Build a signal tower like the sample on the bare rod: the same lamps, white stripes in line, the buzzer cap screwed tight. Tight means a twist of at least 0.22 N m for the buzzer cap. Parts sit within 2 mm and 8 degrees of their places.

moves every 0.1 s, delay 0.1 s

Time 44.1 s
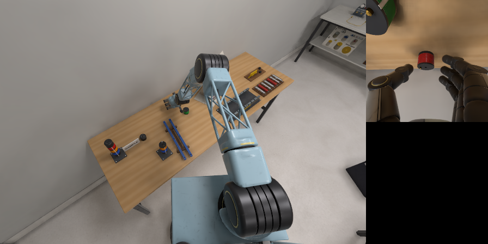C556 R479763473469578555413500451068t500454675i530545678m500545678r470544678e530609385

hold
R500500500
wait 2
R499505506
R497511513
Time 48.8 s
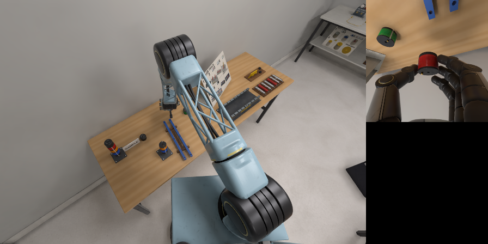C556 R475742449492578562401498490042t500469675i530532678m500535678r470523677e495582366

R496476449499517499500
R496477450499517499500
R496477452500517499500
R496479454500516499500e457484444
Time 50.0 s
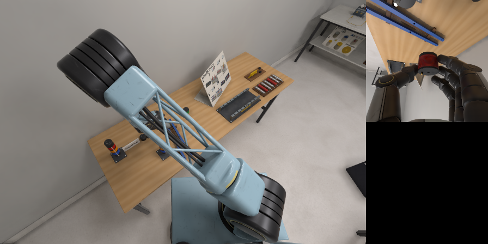C556 R471715389531578554416496554042t500469675i530532678m500535678r470523677e463552313

R496491446499517500500e503487486
R496494452500515500500e501492489
R497498462500512499500e500496493
R499500476499508499500e500499497
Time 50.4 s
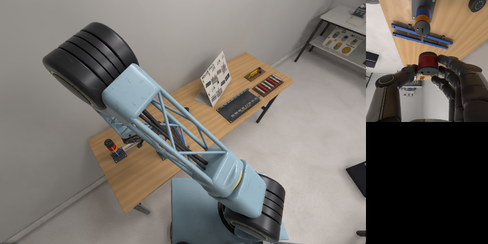C556 R469712370540578547428495569042t500469675i530532678m500535678r470523677e464548308

hold
R500500497
Rt500506499i500501500m500488497r500501500
R500500500
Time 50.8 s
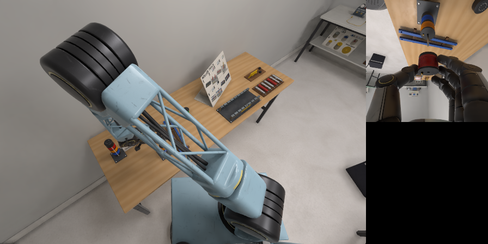C556 R469712366543578545431496573042t500469675i530532678m500535678r470523677e463548307

hold
Rt500505499i500499500m500490498r500502500
Rt500504500m500491499
hold
Rt500506499m500491498
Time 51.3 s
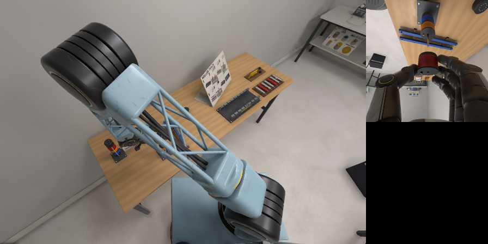C556 R469712366543578545431496573043t500468676i530532678m500534678r470525677e463548307

Rt500505499m500492498
R500505500499500501500
R500514500498500502500
R501520501497499502500
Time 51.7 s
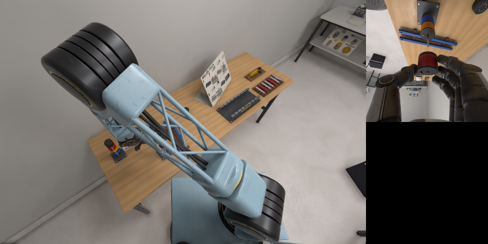C556 R469713366542579544431497573043t500467677i530532678m500534678r470526677e463549308

R501519501
R500514500t500506498
R500511500500500501500t500505498e492509499
R500509500e493507498
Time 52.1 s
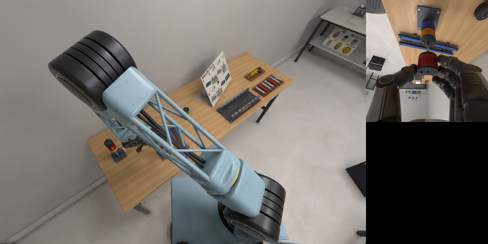C556 R469721366541581542431497572043t500467676i530532678m500534678r470526677e460554310

R500508500t500505499e494507499
R500506500
R500503500t500507499i500499500m500491498
Rt500508498r500499500
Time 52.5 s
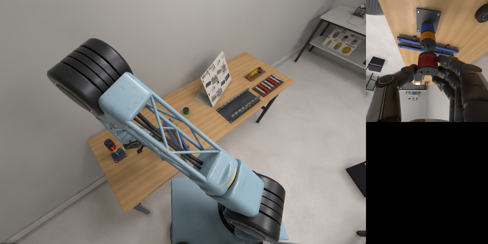C556 R469724366541581542431497572043t500467676i530532678m500534678r470526677e458557310

Rt500507498
Rt500505499i500501500m500492498r500501500
Rt500506499i500499500m500491498r500501501
Rt500507498r500500501
Rt500505499i500500499m500492498r500501500
Rm500491498
R501506500t500507499i500499500m500490498r500499500
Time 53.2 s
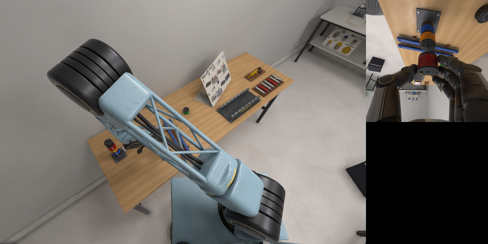C556 R469724366541581542431497572043t500468676i530532678m500534678r470526678e458557310

R501517500t500506498i500499500m500491498r500499500
R500522500t500505499i500500501m500492498r500500501
R500519500r500501500
R500513500t500506499m500491498r500500499e491513498
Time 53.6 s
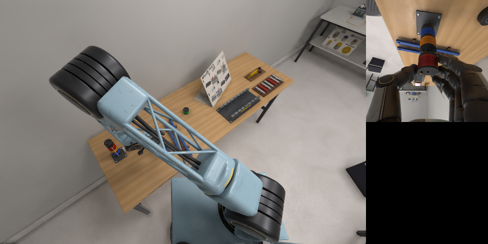C556 R469731366541581542431497572043t500468676i530532678m500534678r470526678e454563312

R501510499t500505499m500492498
R500508499
Rr500501501
hold
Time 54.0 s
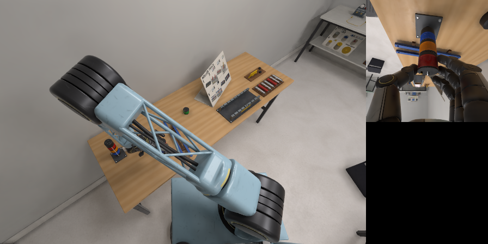C556 R469735366541581542431497572043t500468676i530532678m500534678r470525677e452566311

Rt500506498i500499499m500491498r500500501
Rt500507498i500498499m500490498r500498499
Rt500508498m500489498
Rt500509498i500497500
Rt500510497m500488497r500498499
Rt500511497i500497499r500498500
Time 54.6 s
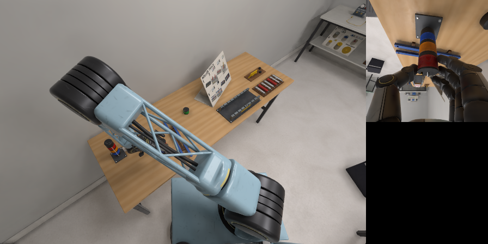C556 R469735366541581542431497572042t500468676i530531678m500534678r470524676e452566311

Rt500505499i500499499m500494499r500499500
Rt500499500i500501500m500500501r500501500
Rm500501500r500502500
Rt500499500i500501500r500503500
Rt500499500i500501500m500500499
Rt500498500i500502500m500501500r500502500
Rt500494500i500505500m500505500r500506500
Rt500491500i500509500m500509500r500512501
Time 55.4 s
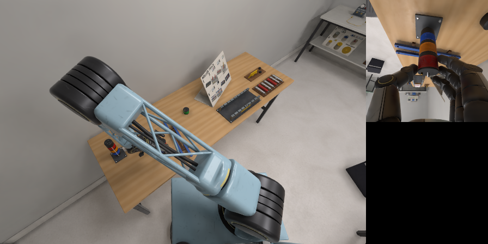C556 R469735366541581542431497572047t500466676i530533678m500536678r470526677e452567311

Rt500489500i500511501m500510500r500515502
Rt500491500i500509500r500513501
Ri500504500m500503500
Rm500499500
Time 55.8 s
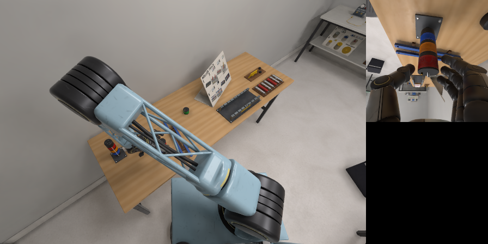C556 R469735366541581542431497572068t500455676i530545678m500546678r470542678e452567311

hold
Rm500498500
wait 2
R491496491
R480492481500499500500
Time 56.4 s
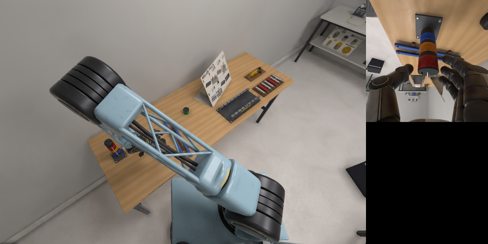C556 R469735366541581542431497572068t500454676i530545678m500545678r470544678e452567311

R468487473499497500500e500487484
R464486472499493501500
R468488485498486502500
R477493501497480502500
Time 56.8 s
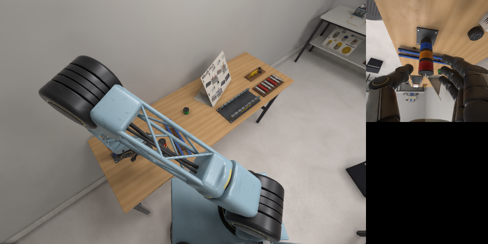C556 R457730356538582544427497569068t500454676i530545678m500545678r470544678e452562305

R484496513496476502500e502491489
R487498516495475503500e501492489
R489498516495476502500e500494490
R491498516496478502500e497497487
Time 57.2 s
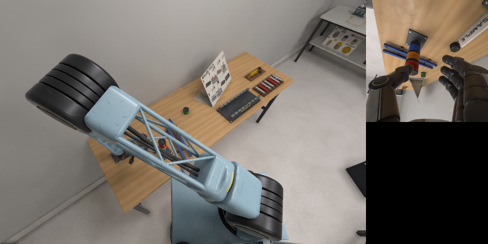C556 R448728360518586548408498538068t500454676i530545678m500545678r470544678e453557299

R492498515496480502500e501497497
R493498513496481501500e512493518
R493498514497482501500e520491534
R492499517496480501500e526491542
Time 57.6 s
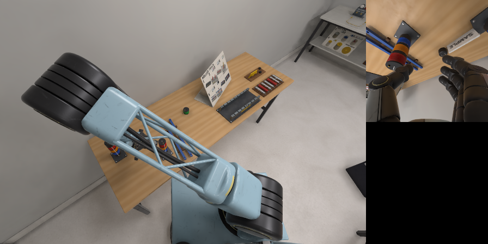C556 R444728366503589546400498510068t500454676i530545678m500545678r470544678e456555304

R490499518495477500500e530492546
R490498519495475500500e533493546
R489498520495475500500e533495544
R489498520495475499500e532497540
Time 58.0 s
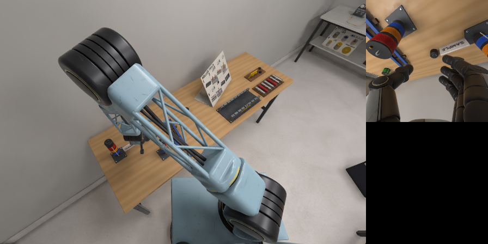C556 R440728372491591540402499481068t500454676i530545678m500545678r470544678e464553317

R488498519495476499500e530499537
R488498519495476499500
R489499519495475498500
R490500519496475498500
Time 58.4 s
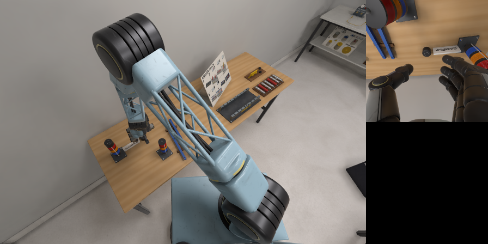C556 R435727381481594527417499444068t500454676i530545678m500545678r470544678e476554333

R489501518496475498500
R490502517496476497500
R491504515497476497500
R491506514498476497500
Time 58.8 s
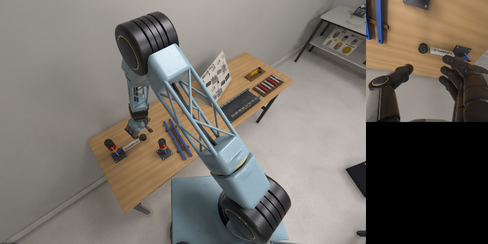C556 R430728387478596514443499418068t500454676i530545678m500545678r470544678e482558343

R492507513498475496500
R493509511498475496500
R493510509498476496500e500518513
R495512507499476495500e496519510
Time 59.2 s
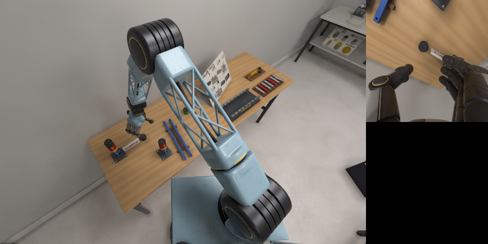C556 R427730392480598505472499404068t500454676i530545678m500545678r470544678e484563349

R495513506500476495500e496520510
R497516504500476496500e496521510
R498518503501476496500e494521508
R499520501502476496500
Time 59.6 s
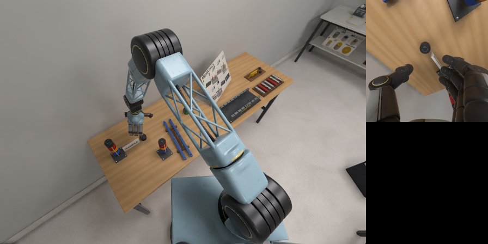C556 R426736394487599498508499400068t500454676i530545678m500545678r470544678e483572353

R499521500502476495500
R499522500502476496500e500523511
R499524499502476496500e504526515
R501529500503476496500e504529515
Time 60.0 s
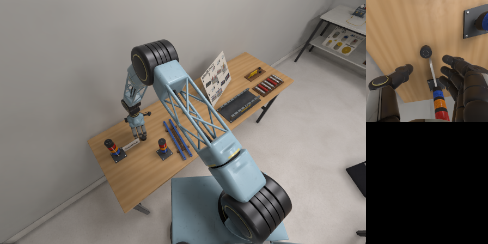C556 R425747395495600497547499412068t500454676i530545678m500545678r470544678e482584359

R500534499503478497500e501532513
R499534499503485498500e498530509
R500529499502493499500e495526505
R500516500e496514501
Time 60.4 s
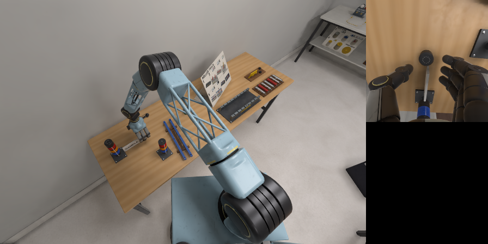C556 R425759395500600499568499427068t500454676i530545678m500545678r470544678e482594362

R500505500e497504499
Re499499499
hold
hold
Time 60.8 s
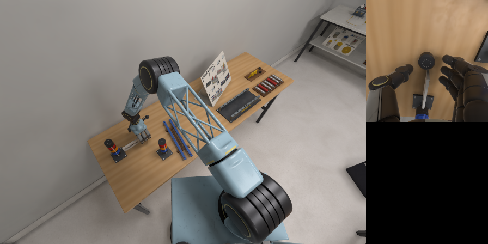C556 R425763395500600500569500428068t500454676i530545678m500545678r470544678e480598363

R500500500
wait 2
R503508505499499500500
R506516509e512518512
R505520507e510522512
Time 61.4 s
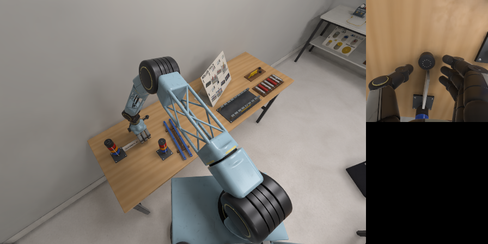C556 R425764396500600500570500428068t500454676i530545678m500545678r470544678e481599364

R503517504e504516506
R500510499
hold
hold
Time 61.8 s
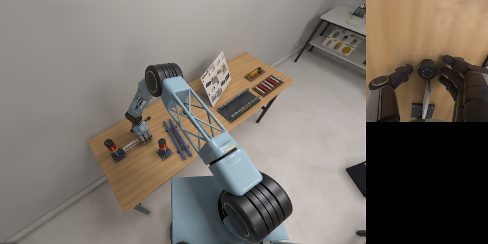C556 R427772397500600499570499429068t500454676i530545678m500545678r470544678e483607367

Rt500502500i500498500m500498500r500498500
Rt500505500i500495500m500494500r500495500
Rt500509500i500492500m500491500r500492500
Rt500511500i500490500m500489500r500490500
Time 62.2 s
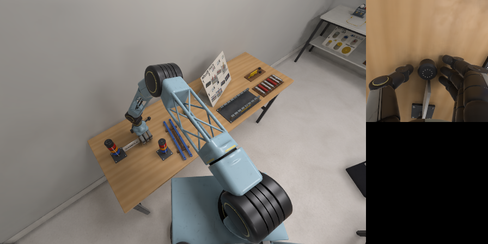C556 R427772397500600500570499429062t500456676i530542678m500541678r470541678e483607366

Rt500512500i500489500m500489500r500489500
Rt500512500i500488500m500489500r500488500
Rt500501500i500488500m500497500r500488500
Rt500499499i500488500m500499499r500488500
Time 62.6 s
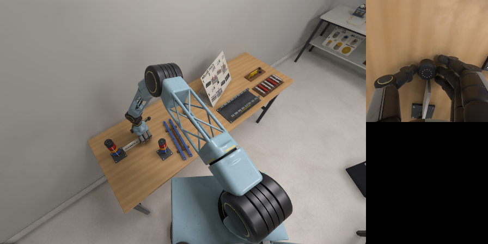C556 R427771397500600500570499429044t500465677i530531678m500533679r470530678e483607366

Ri500488500r500489500
Rt500508498i500501499m500495498r500501499
R500498500t500513498i500502499m500493499r500503499
R500490500t500513498r500503499
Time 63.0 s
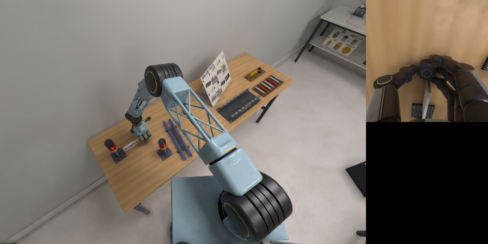C556 R427772397500600499570499429045t500464676i530519678m500533678r470519678e483607366

R501481500500501500500t500510498m500492499r500499499
R502473499500505500500m500489498r500497499
R503469499500508500500t500507498m500488497r500496499
R503472498500508500500t500508498
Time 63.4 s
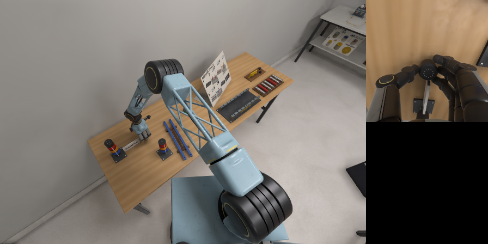C556 R427763397500600500566500425043t500469676i530522677m500535679r470523677e485597365

R503480498499506500500t500509497i500499499m500487497
R502490499499503500500t500510497
hold
hold
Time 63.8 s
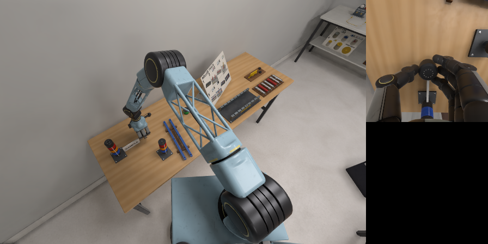C556 R428756396500600500561500421043t500469676i530521676m500535679r470522677e486592365

hold
hold
R507487495500501500500
R513474490500502500500
R519461486500502500500m500487497r500496499
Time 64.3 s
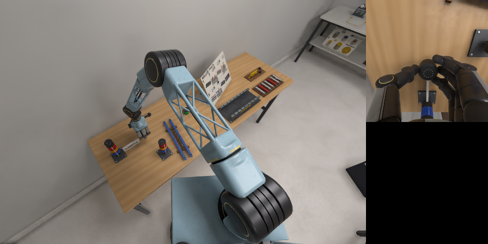C556 R429754395500600499561499420043t500469676i530521676m500535679r470522677e487590364

R522455483500503500500e513451485
R523452482500503500500
R524451481500503499500
R525451481499503499500
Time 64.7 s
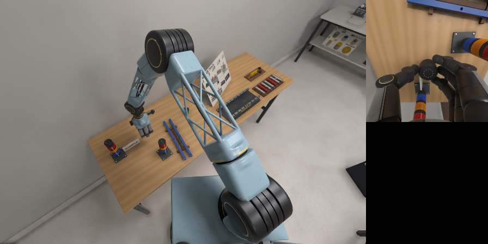C556 R439734388499600501557501418043t500469676i530521676m500535679r470522677e495564357

R526453480499503499500
R529457478499503499500
R533463475499503499500
R538472472499504499500
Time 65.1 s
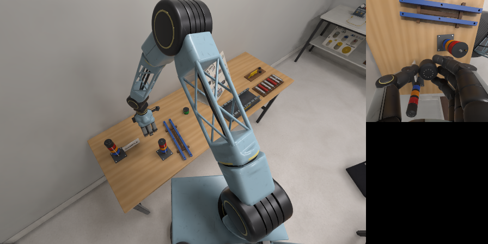C556 R449717381499600501553501416043t500469676i530521676m500535679r470522677e502549350

R540482470499504499500
R534491474e511479483
R525497481499501499500
R513500490499501500500
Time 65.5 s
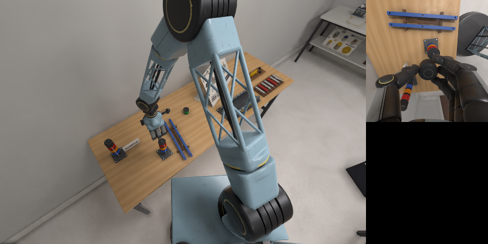C556 R464708369500600501549501413043t500469676i530521676m500535679r470522677e510536341

R505500497
hold
hold
R499500500500500499500
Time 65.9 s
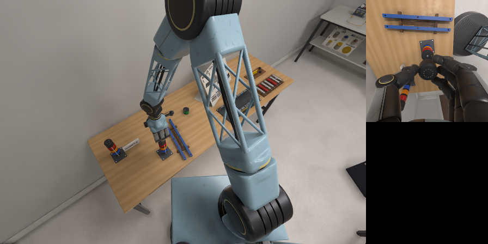C556 R468708366500600500549500413043t500469676i530521676m500535679r470522677e511535340

R500500500
hold
hold
R503513502499500499500
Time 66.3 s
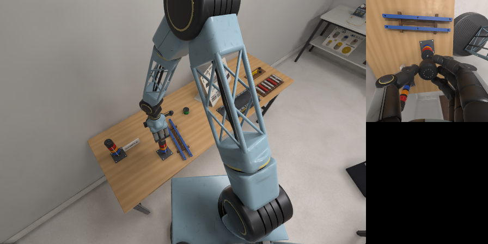C556 R468708366500600500548500413043t500469676i530521676m500535679r470522677e511535340

R505526504498500498500
R504533504498500497500
R503530503498500498500
R502522500
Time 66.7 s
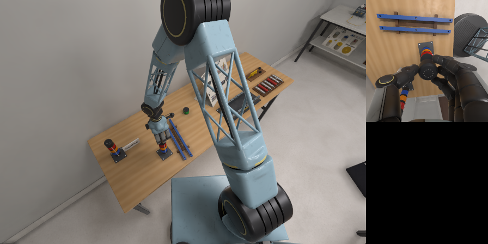C556 R469718367504600497549496413043t500469676i530521676m500535679r470522677e506544347

R501515501
R500511500
R500508499
R500505499
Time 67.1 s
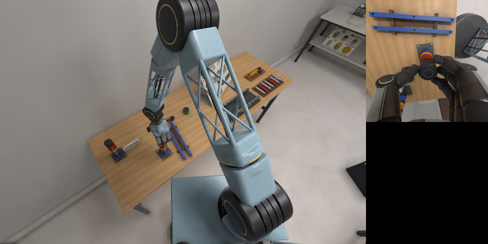C556 R469725368504600496548495413043t500469676i530521676m500535679r470521677e503549350

R501502500
hold
hold
hold
R502500500500524500500
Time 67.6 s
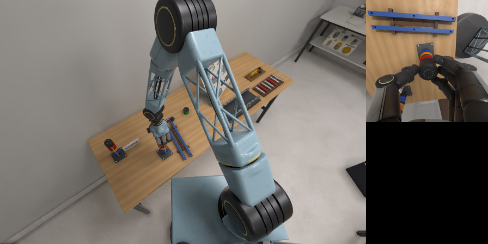C556 R469726368504600497548495413043t500469676i530521676m500535679r470522677e503549350

R502500500500548500500
R502500500500559499500e486497490
R502500501500560499500
R501500501500559500500
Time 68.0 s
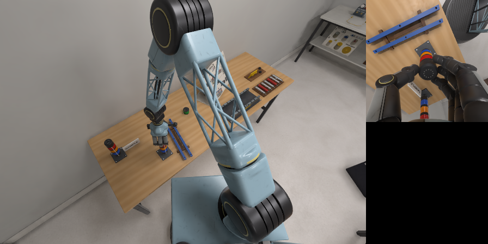C556 R470726367502600495495495400043t500469676i530521676m500535679r470522677e500548347

R501500501500559500500t500509498m500485496r500497499e489498490
R501500501500560500500
R500500501501560500500
R500500502501559500500
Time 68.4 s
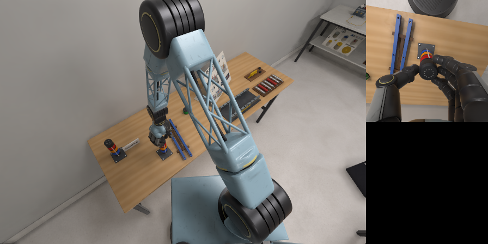C556 R470726367498600495421495439043t500470675i530521676m500536679r470522677e495547343

R500500502500559500500
R500500503500560500500e482499485
R500500503501560500500
R500500503501559500500
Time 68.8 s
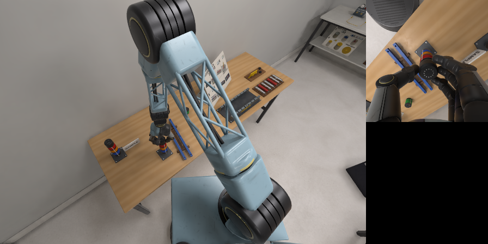C556 R470726366495600498402496522043t500469676i530521676m500536679r470521677e489546338

R500500503501559500500
R501500504500558500500
R500500503501557500500
R501500504501554499500e466509471
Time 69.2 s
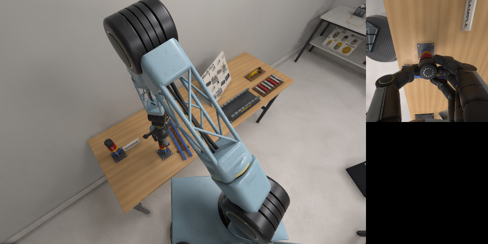C556 R469726366496600503462496592043t500468676i530521676m500534678r470519676e477547327

R501501504501550499500e465511469
R501501503501547500500t500512497m500488497r500501500e468513471
R502500503501545500500
R502501503501543499500
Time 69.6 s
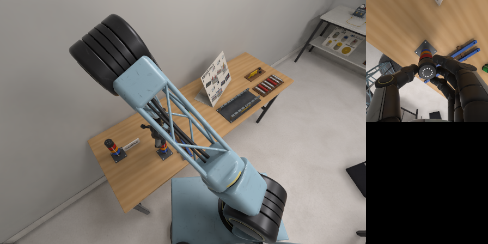C556 R469726366499600504533497594043t500467676i530521676m500533678r470519676e464552314

R501501504501542499500
R502501504501542499500
R502501504501543499500e477518477
R502501504501543499500e478519478
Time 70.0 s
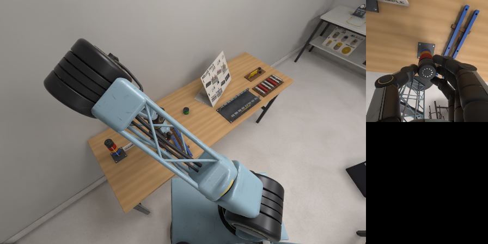C556 R469726367502600503577496564043t500466676i530521676m500533678r470520676e457557307

R502501504501542499500e480518481
R502501504501542499500e483518484
R502501504501542499500e485517486
R502501504501542500500e486517488
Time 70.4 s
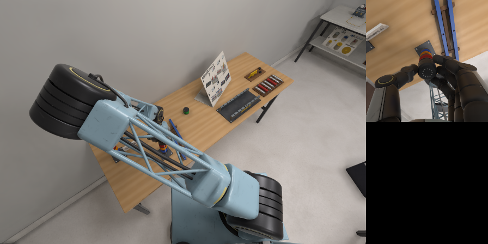C556 R469726367504600501600496499043t500467676i530521676m500533678r470520676e448565298

R503501504500543500500e487517490
R503501504500543499500
R503501504500544499500
R503501503500544499500e492513495
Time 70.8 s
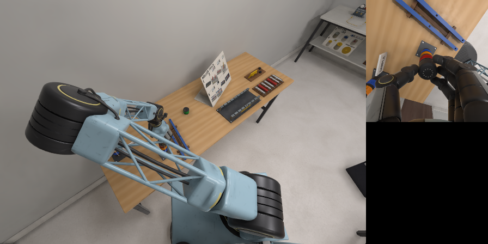C556 R469726367505600498580495441043t500468676i530521676m500535678r470521677e444571294

R504501503500544500500
R504501502500544500500e493512497
R504501502500545500500t500509498m500485497r500497499e493512497
R504500502500545499500e494510497
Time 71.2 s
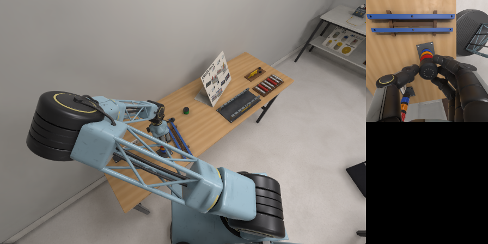C556 R469726367503600496528495404043t500470676i530521676m500536678r470521677e441575292

R504501501500540500500t500506498m500490498r500498499e497507499
R503501501500524500500t500501500m500497500r500499500
R502500501500510500500t500499500m500499500r500501500
Ri500501500m500499500r500501500
